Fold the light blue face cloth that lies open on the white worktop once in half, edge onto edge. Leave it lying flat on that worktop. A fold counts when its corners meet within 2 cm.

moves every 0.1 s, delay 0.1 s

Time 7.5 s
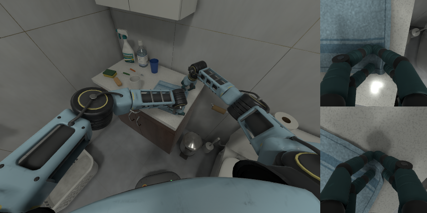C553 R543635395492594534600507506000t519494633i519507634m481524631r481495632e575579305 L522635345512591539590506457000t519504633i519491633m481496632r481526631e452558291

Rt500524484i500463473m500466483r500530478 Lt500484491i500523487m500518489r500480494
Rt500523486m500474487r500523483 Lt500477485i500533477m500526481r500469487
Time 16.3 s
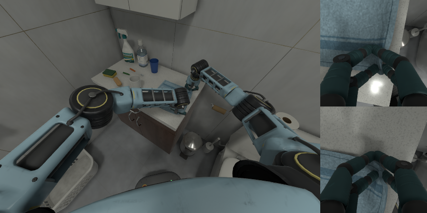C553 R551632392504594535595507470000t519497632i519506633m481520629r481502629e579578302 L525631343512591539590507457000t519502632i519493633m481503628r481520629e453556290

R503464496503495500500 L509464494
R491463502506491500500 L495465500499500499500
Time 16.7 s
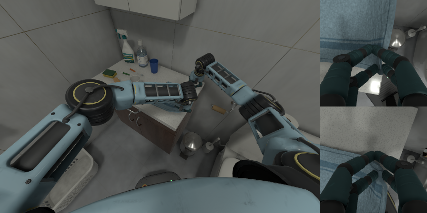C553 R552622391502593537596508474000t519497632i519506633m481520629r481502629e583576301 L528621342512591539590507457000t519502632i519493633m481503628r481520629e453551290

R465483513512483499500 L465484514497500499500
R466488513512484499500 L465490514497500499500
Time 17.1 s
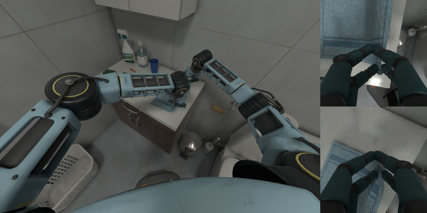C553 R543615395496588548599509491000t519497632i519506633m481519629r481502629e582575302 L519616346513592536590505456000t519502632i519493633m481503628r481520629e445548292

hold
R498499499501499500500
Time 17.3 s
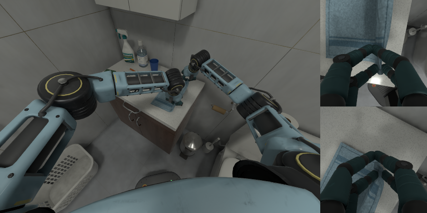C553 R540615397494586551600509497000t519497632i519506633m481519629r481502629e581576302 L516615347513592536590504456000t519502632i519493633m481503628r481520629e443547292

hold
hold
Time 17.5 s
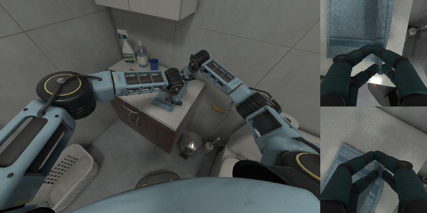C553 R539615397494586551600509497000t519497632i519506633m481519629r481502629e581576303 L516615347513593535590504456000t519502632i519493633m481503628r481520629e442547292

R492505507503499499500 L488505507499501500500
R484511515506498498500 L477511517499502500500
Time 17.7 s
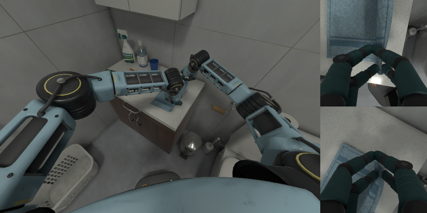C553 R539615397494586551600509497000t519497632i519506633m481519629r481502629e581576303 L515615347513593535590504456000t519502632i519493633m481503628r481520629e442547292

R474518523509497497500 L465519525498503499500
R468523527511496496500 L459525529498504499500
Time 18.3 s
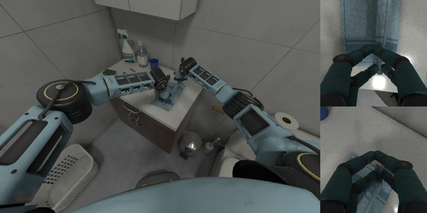C553 R528624407494578562600504504000t519497632i519506633m481519629r481502629e569578306 L502624358516593532588501452000t519502632i519493633m481503628r481520630e436554292

R476518509508494497500 L475520508499501500500
R481515506506495498500 L480515505
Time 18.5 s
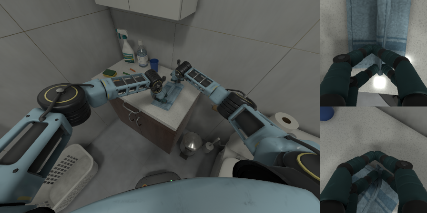C553 R523627410493575565600503507000t519497632i519506633m481519629r481502629e564579306 L497628361517594531588500452000t519502632i519493633m481503628r481520630e434557292

R488509503 L486510501
L492505499
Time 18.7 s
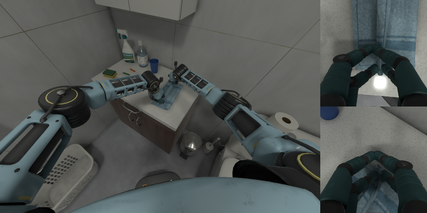C553 R520630411492573568599501510000t519497632i519506633m481519629r481502629e561580307 L493631362517594531587500452000t519502632i519493633m481503628r481520630e433558291

R499501500
hold
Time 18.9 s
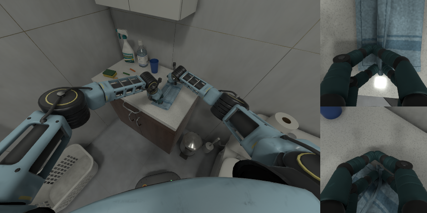C553 R518631412492573568599501511000t519497632i519506633m481519629r481502629e559580307 L492632363517594531587500452000t519502632i519493633m481503628r481520630e433559291

hold
hold
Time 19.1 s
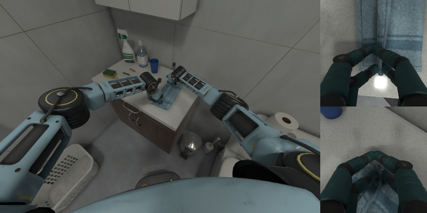C553 R518631412491572569599501512000t519497632i519506633m481519629r481502629e559580307 L491632363517594531587500451000t519502632i519493633m481503628r481520630e432559291

Rt500523485i500464474m500472487r500525481 Lm500523482
Rt500515490i500473482m500478491r500516488 Lt500486490i500525483m500514489r500477491
Rt500497497i500495493m500491498r500496498 Lt500504497i500505494m500494499r500489498
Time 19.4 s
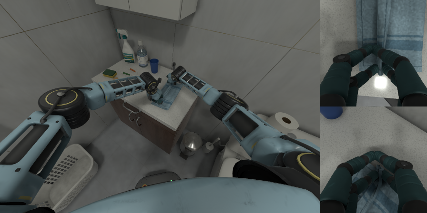C553 R518631412491572569599501512000t519497632i519507633m481519629r481501629e559580307 L491632363517594531587500452000t519502632i519493633m481503628r481520630e432559291

Rt500488499i500511497m500500501r500481501 Lt500514499i500490498m500479502r500498501
Rt500486500i500514499m500503502r500480502 Lt500514501i500487500m500478503r500501502
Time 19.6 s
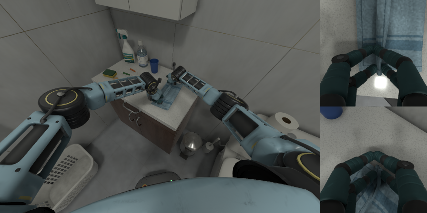C553 R518631412491572569599501512000t519494630i519506631m481517629r481497629e559580307 L491633363517594531587500451000t519506630i519493630m481499628r481518630e432559291

Rt500488501r500481502 Lt500512501m500479502r500504502
Ri500507501r500491501 Lm500491501r500503501
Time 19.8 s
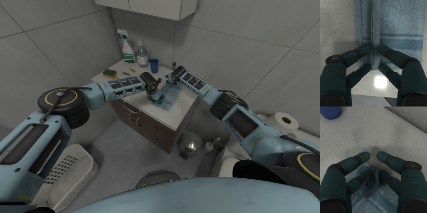C553 R518631412491572569599500512014t519485631i519515631m481518630r481484630e559580307 L491633362516594530587500451014t519515631i519485631m481485630r481518631e432559291

Rr500498500 Lm500498500r500501500
R499499498501500500500 L499499499
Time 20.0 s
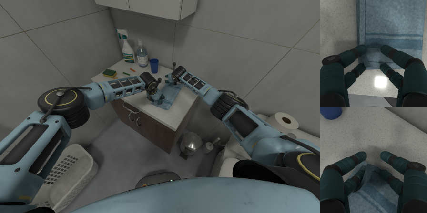C553 R518631412491572569599500512022t519481631i519519631m481520631r481478631e559580307 L491633362516594530587500451021t519519631i519481631m481478631r481520631e432559291

R494499501503500500500r500502500 L494499502
R487497503505500500500 L488497505
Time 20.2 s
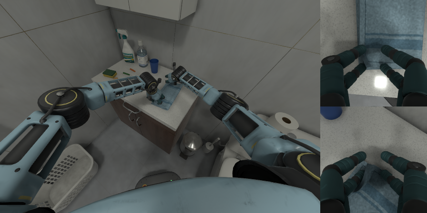C553 R518631412491572569599500512022t519481631i519519631m481520631r481479631e559580307 L491632362516594530587500451022t519519631i519481631m481479631r481519631e432559291

R484490504506500500500 L483490506
R484480503506500500500e495492504 L481481504
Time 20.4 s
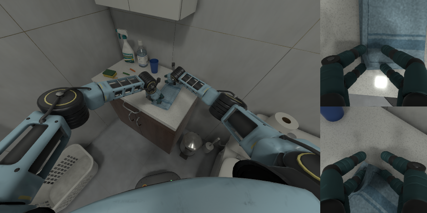C553 R516631413491570571599500512022t519481631i519519631m481520631r481480631e558580307 L489632363516594530587500451023t519519631i519481631m481480631r481519631e432559291

R490467497 L484467498
R498456490 L487457491
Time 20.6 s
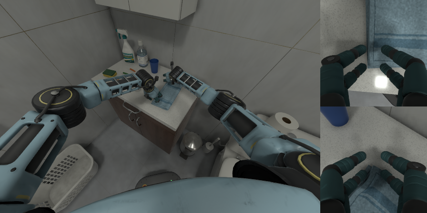C553 R514628414491568573599500512022t519481631i519519631m481520631r481480631e557579307 L487629364517594530587500451023t519519631i519481631m481480631r481519631e430558291

R507452479 L486452481
R513452469 L483453472
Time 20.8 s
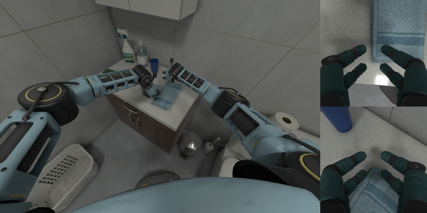C553 R514621412492567574599500512022t519481631i519519631m481520631r481480631e560577308 L485622363517594531587500451023t519519631i519481631m481480631r481519631e426554291

R518458460 L478459463499500500500
R520465454 L474466457e455474483
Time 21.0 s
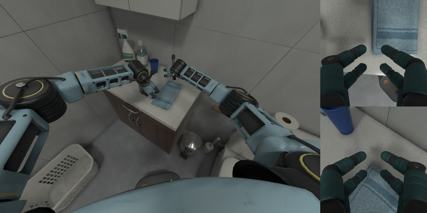C553 R515614408491567574599500512022t519481631i519519631m481520631r481480631e566576307 L482615359517594531587501451023t519520631i519481631m481480631r481519631e420550290

R520474453 L473474456e458476481
R519481456 L474481458e463482481
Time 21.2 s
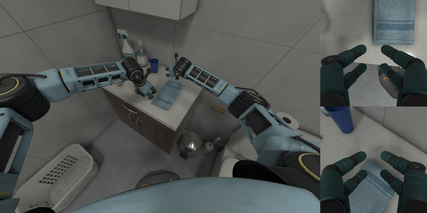C553 R519608401491566574599500512022t519481631i519519631m481520631r481480631e575576305 L478610353517594531587500451023t519520631i519481631m481480631r481519631e413546288

R514489468 L482489470
L489495482
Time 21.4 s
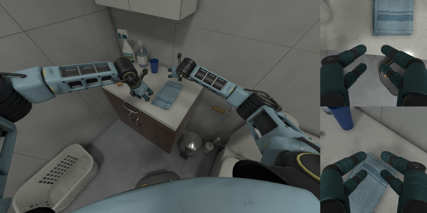C553 R522606394491566574599500512022t519481631i519519631m481520631r481480631e582576303 L474607347517594531587500451023t519520631i519481631m481480631r481519631e407542285

hold
hold
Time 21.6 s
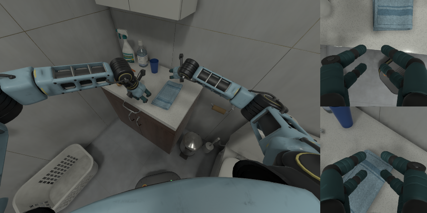C553 R523605392491566574599500512022t519481631i519519631m481520631r481480631e585575301 L473606345517594530587500451023t519520631i519481631m481480631r481519631e403541283

hold
hold
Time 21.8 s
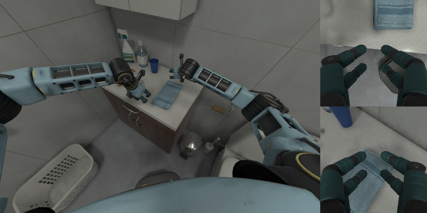C553 R523605392491567574599500512022t519481631i519519631m481520631r481480631e585575301 L472606344517594530587500451023t519520631i519481631m481480631r481519631e403541282

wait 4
L501499499
hold
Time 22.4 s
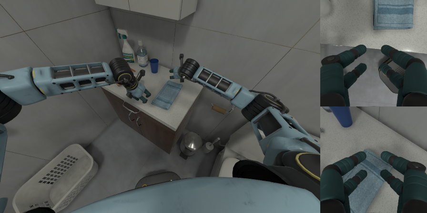C553 R523605392491567574599500512022t519481631i519519631m481520631r481480631e585575301 L472606344516594530587500451023t519520631i519481631m481480631r481519631e403541282

hold
hold
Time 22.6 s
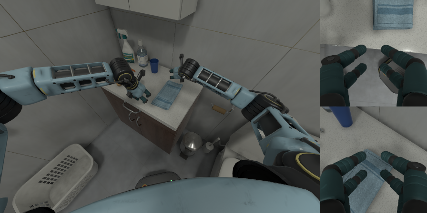C553 R523605392491567574599500512022t519481631i519519631m481520631r481480631e585575301 L473606344516594530587500451023t519520631i519481631m481480631r481519631e403541282

hold
L507504509t500496500i500505500m500504500r500495500
L516509521500499500500
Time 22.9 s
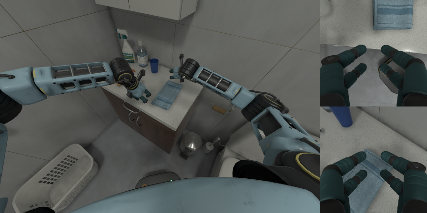C553 R523605392491567574599500512022t519481631i519519631m481520631r481480631e585575301 L473606344516594530587500451022t519519631i519481631m481480631r481519631e403541282

L525517532t500496500i500505500m500504500r500495500
R500499499 L530523538t500496500i500504500m500504500r500496500
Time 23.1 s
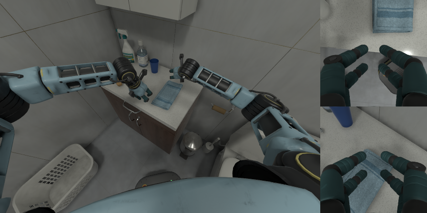C553 R523605392491567574599500512022t519481631i519519631m481520631r481480631e586575301 L475608348516594529588500452016t519516631i519484631m481483631r481516631e406541284

L530531539501498500500t500499500i500501500m500501500r500499500
L528536537t500496498i500508497m500507498r500493497
